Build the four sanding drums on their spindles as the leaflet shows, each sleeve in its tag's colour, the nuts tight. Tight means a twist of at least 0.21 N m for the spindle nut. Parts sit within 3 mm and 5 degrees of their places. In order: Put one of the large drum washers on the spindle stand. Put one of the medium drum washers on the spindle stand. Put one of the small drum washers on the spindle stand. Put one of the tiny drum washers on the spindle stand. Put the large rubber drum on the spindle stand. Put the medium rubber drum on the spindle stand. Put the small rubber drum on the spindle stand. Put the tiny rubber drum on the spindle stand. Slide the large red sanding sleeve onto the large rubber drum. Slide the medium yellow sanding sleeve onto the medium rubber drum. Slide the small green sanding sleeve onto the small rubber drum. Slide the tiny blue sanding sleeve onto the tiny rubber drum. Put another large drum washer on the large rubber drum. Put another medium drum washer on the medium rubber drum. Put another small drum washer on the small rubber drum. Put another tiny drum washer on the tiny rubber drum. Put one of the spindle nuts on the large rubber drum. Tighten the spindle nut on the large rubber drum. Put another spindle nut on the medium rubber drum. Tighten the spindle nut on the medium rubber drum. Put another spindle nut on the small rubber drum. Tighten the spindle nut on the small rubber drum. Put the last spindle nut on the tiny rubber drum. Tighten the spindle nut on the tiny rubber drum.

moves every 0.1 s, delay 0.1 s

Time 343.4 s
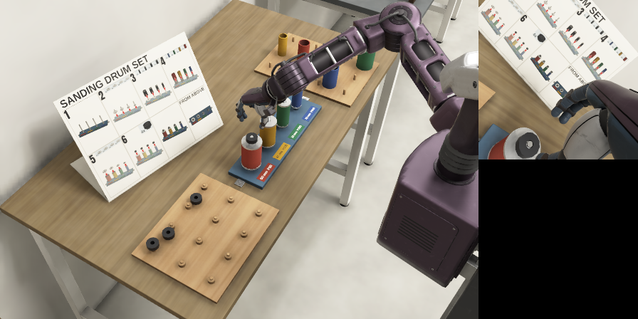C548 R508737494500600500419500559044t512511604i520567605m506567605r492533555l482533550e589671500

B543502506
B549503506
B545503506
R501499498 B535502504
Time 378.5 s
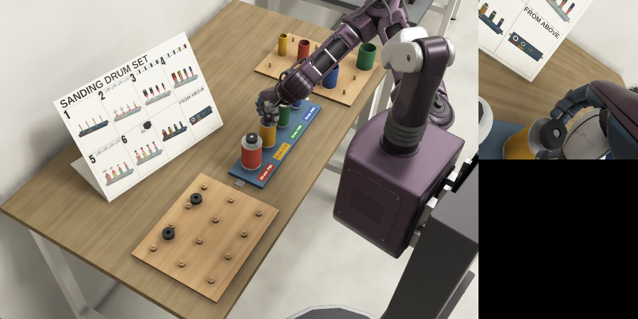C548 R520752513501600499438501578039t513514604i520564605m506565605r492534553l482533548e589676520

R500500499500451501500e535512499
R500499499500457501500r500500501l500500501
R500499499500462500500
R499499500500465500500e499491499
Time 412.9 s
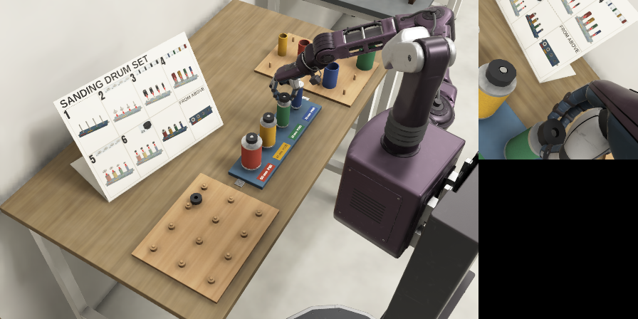C548 R532751533501600500407501536024t511521605i521558606m505558605r491536547l482535543e617685518

R499501498501552500500t506517496
R499501498501553500500
R498501498501552500500m500493498e461496507
R498502497500551500500
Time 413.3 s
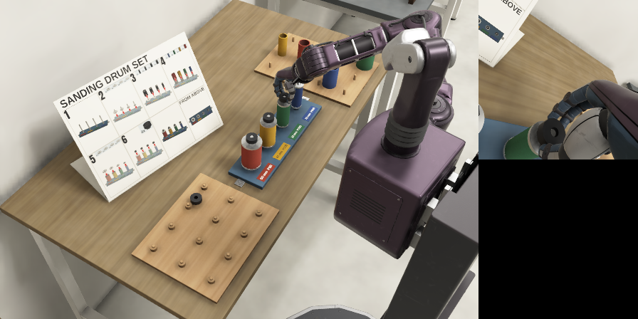C548 R532751533500600499453501588025t512520605i521558606m505557605r491536547l482535543e610689520

R498502497500550500500t504516496i498489497m500494498e441464501
R498501498500552499500i498490497e429442492
R499499500501539499500i498488497m500492498e444453489
R499499500502520499500t505518494i498487496m500491497
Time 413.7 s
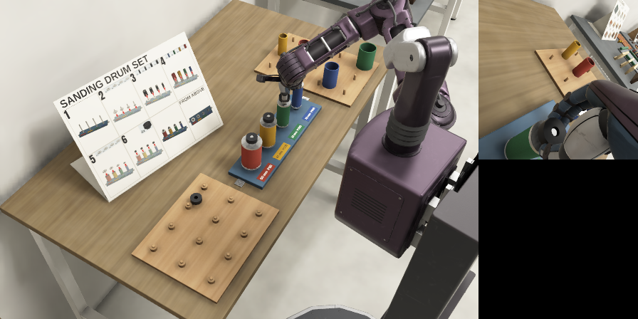C548 R532751533499600499521501598025t512521605i520558606m505558605r491536547l482535543e588676520

Rt506521493i498486496m500490496
hold
Rt506523493
Rt503515496i499491498m500494498
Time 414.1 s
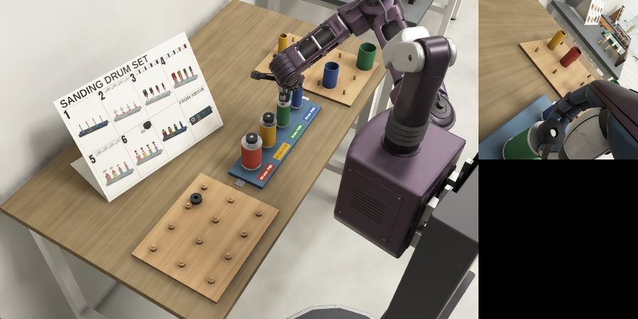C548 R532751533500600500529500596024t513520605i520557605m505557605r491536547l482535543e582671519

Rt500504500i500498500m500499500
Rt500498500i500502500m500502500
Rt500496500i500504500m500504500
Rt500494500i500506500m500507500r500500501l500500501
Rt501494499m500507500l500498502
R500500499t500497500i499503500m500504501r500497503l501497503
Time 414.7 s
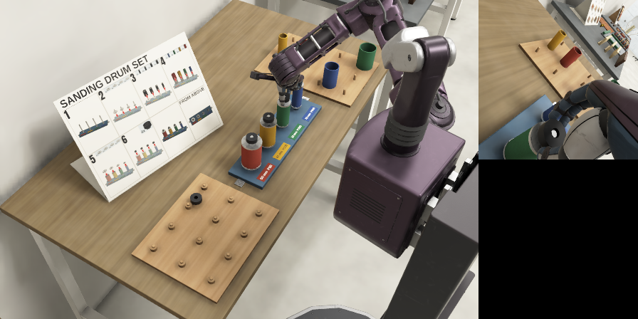C548 R532751533500600500529500596033t512516605i521562606m505561605r491536548l482535543e582671519

Rm500501500r500499503l500499503
R500500498500494500500t500501500r500499506l500500502
R500500499499475500500l500500502
R500499499499456500500r500499504
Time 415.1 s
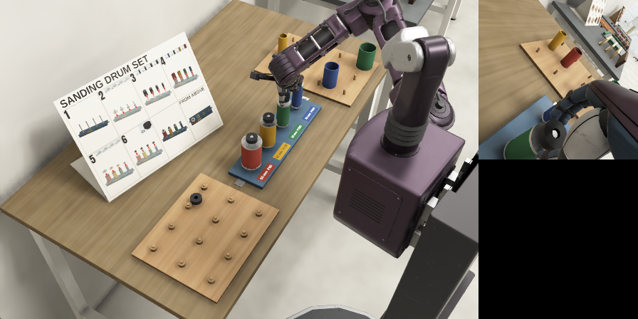C548 R532751533500600500527500596039t512513605i520564606m505565605r492534551l482533546e582671519

R501499498500447500500e555516505
R501499497500445501500l500500501e563530503
R501500499500445501500l501500501e561536498
R501499500501446501500l501500501e549528494
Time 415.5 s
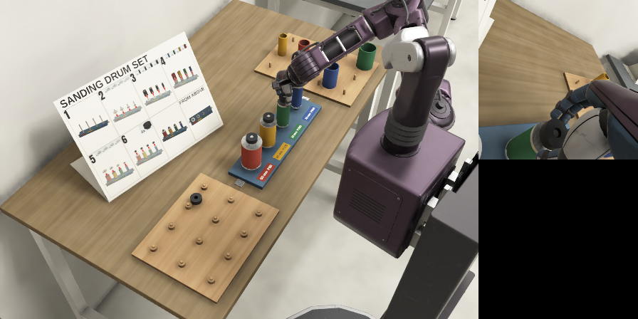C548 R532751533501600499461501592038t513514604i520564606m505565605r492533555l482533548e601677520

R500499500501449501500l500500501
R500498499500454501500l500500502
R499499499500458501500
R499499500500461501500e501503500
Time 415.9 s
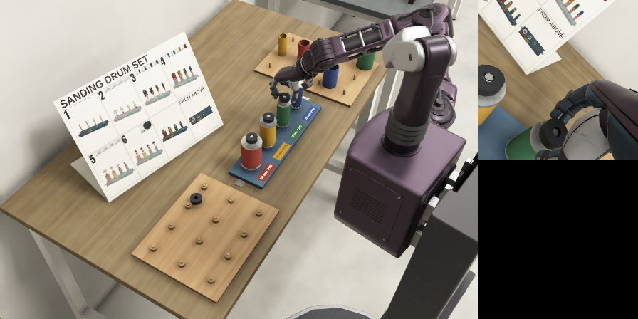C548 R532751533501600500411501545038t513514604i520564606m505565605r492533555l482533549e615683518

R499499501500463501500e499512501
R500499500500460500500e496520503
R500499499500455500500
R499499498500451501500
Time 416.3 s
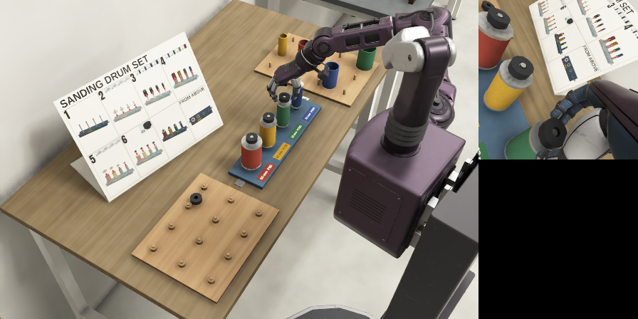C548 R532751533501600500400501493038t513514604i520564606m505565605r492533555l482533550e615687519

R498499498500447501500
R498499498500446500500e455506507
R499500498500444500500e448501505
R500499499500455500500e455493502
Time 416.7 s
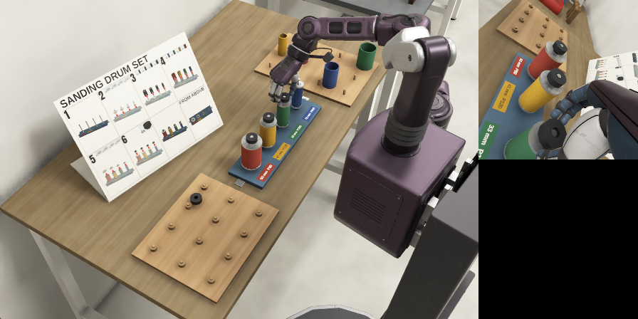C548 R532751533500600500430500429038t513514604i520564606m505565605r492533555l482533550e602691521

R500499499500474500500
hold
hold
hold
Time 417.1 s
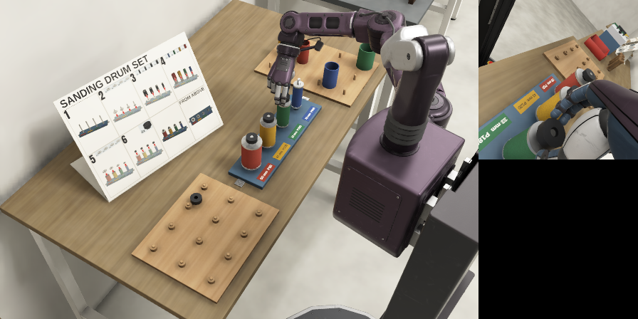C548 R531751533499600499465499406038t513514604i520564606m505565605r492533555l482533550e590690522

Rt500505500i500495500m500496500
Ri500494500m500495500
Rt500505500i500494500
Rt500504500i500495500m500495500
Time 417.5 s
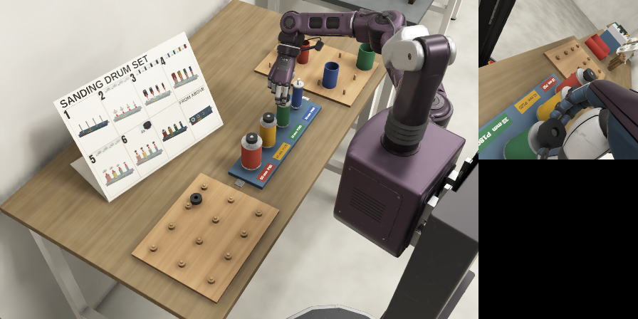C548 R532751533500600500464499407034t513516604i520562606m505563605r492533555l482533550e590690522

Rt500499500i500499500m500495500
Rt500506499i500496499m500498500l500500499
Rt501514497i499492498m500496498r500500498l500500498
Rt502522494i499489497m499493497l501500498
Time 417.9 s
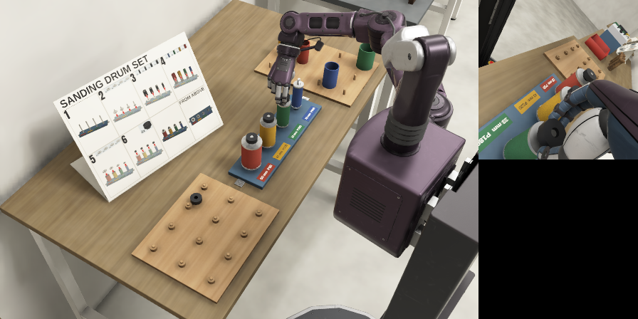C548 R532751533500600500464500407027t512518605i520558606m505558605r492533555l482533550e590690522

R500499499500502500500i499489497m499492497r500500497l501500498
R500499498500519500500t503521494i499487497m500491497l501501498
R500499498501538500500i498487496m500490497r500500498
R501499498501550500500t503518495i498489497m500492498r500500498l500500498
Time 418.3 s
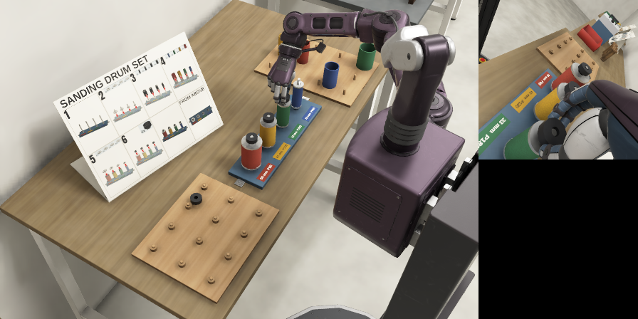C548 R532751533500600500449500414025t512520604i521557606m505557605r492533552l482533547e593690522

R501499499500553500500t503520494i498488497m499492497r500500498l500500498
R500499499500551500500t504521494m500491497r500500498
R500499499500549500500r500500498l500500498
R500500498500545501500r500501498e518481494
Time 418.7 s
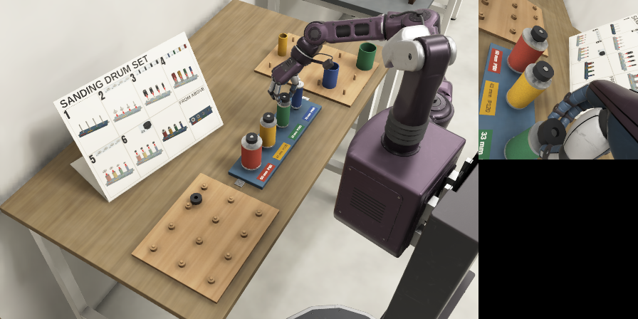C548 R532751533501600500405501468025t512520604i520557606m505557605r492533550l482534545e609688520

R500500498500540501500e512483496
R500499497500537500500e510496497
R500500497500539500500
R500500498501542500500t505521494r500501499l500501499e504515500
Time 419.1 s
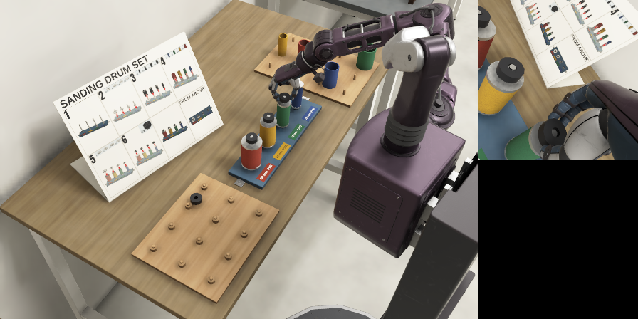C548 R532751533501600499403501523025t511520604i520557606m506558605r492534549l482533544e615683518

R500499498501545500500
R500499498501550500500t506520494m499491497
R499499499501553500500
R499500498501554500500t505518495m499492497r500501499l500501500e461498508
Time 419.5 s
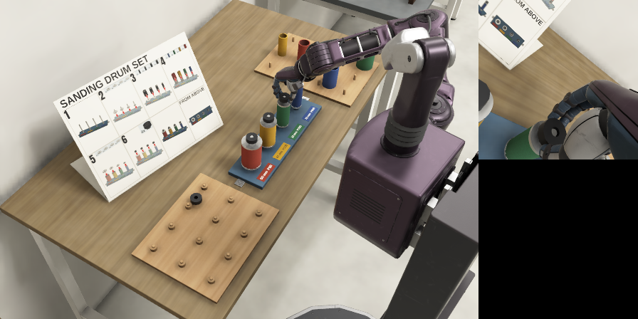C548 R532751533500600499436500577025t512521604i520558606m505558605r492535548l482534543e614688519

R498500498500553499500
R497501497500551499500e441467502
R498500498501546499500e438449495
R500498500502529499500e456458492
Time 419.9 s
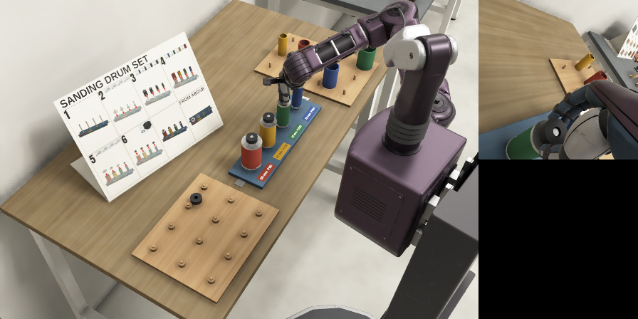C548 R532751533499600499503501600025t512521604i520558606m505558605r492536547l482535543e596683521

R499498500501512499500t505520494i498487496m500490497
hold
hold
R499499499m500492497
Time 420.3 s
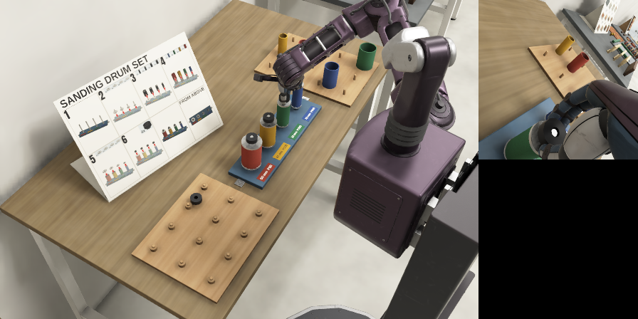C548 R532751533499600500520500598025t512520604i520558606m505557605r492536547l482535543e585673520

Rt502510498i499494499m500496499
Rt499500500i500501500m500501500
Rt500498500i500502500m500503500
Rt500496500i500504500m500504500
Rt501494500i500507500m500507500r500500501l500499502
Rm500505500r500499503
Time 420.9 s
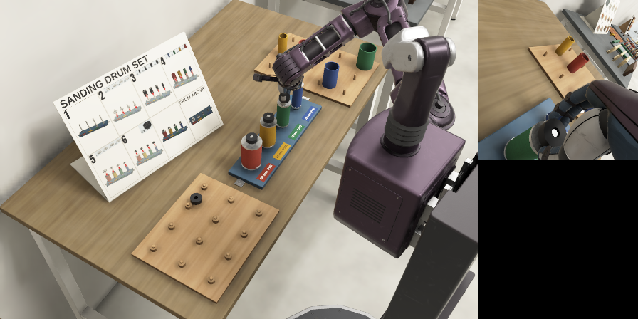C548 R532751533500600500520500598030t512518605i520560606m505560605r492536547l482535543e585673520

Rt500497500i500503500r500497504l501498504
Rr500498505l500500503
R500499499500487500500t500501500r500500503l500500503
R500499499500467500500r500500503l500500502
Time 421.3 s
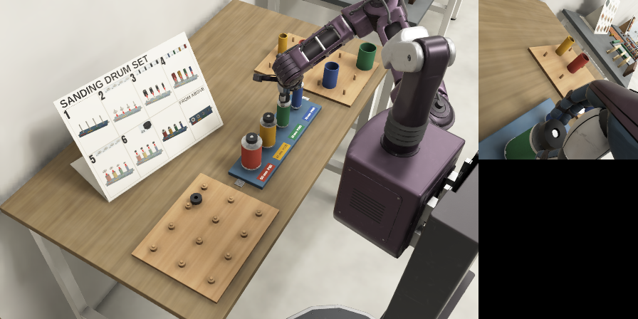C548 R532751533500600500520500598040t512513605i520565606m505565605r492533551l482533547e585673520

R500500498500453500500i500499499r500500503l501499503e545509503
R501500498500448500500e557523502
R501500498500446500500l500500501e558533498
R501499500500447501500e553529494
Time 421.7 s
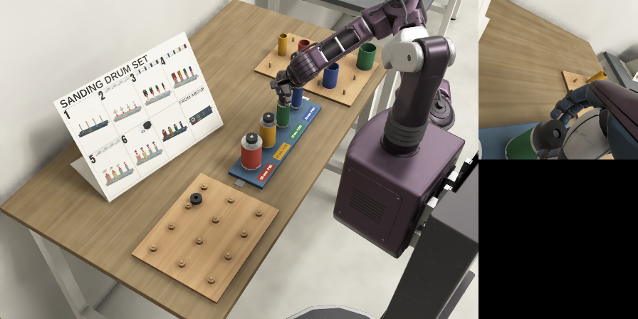C548 R531751533500600500474500596038t513514605i520565605m505565605r492534554l482533549e600677520

R500499500500449501500
R500498500500454501500
R500499499500458501500
R499499500500461501500
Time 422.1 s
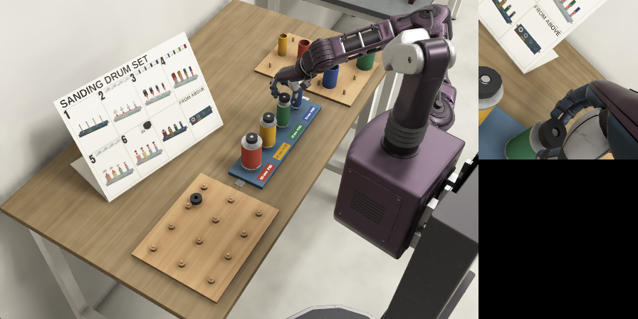C548 R532751533501600500413501548038t513514605i520564605m505565605r492534555l482533550e615684518

R499499500500463501500e500508501
R499499500500462500500e496517503
R500500499500457500500
R499500498500452501500
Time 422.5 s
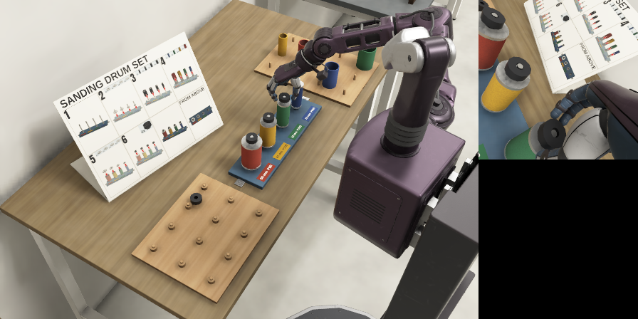C548 R532751533501600500400501497038t513514605i520564605m505565605r492534555l482533550e615686519

R499499498500448501500
R499499498500447500500
R499499498500450500500e457504505
R499500498500452500500e454499503
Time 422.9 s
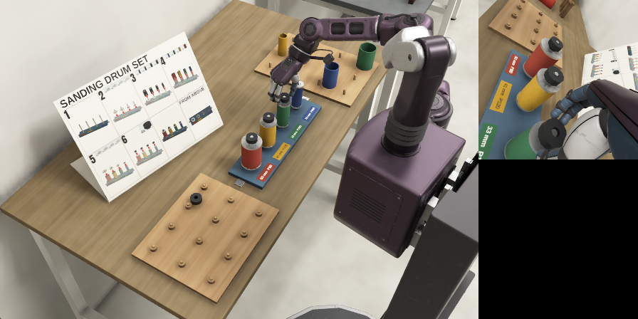C548 R532751533500600500425500434038t513514605i520564605m505565605r492534555l482533550e604691521

R499499499500466500500e464494501
R500499499500483499500
R501499499501496499500
hold
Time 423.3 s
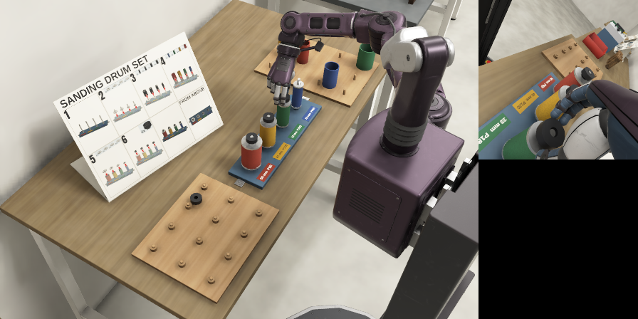C548 R531751533500600499463499407038t513514605i520564605m505565605r492534555l482533550e591690522

hold
Rt500505500i500496500m501495500
hold
Rt500505500i500496500m500495500
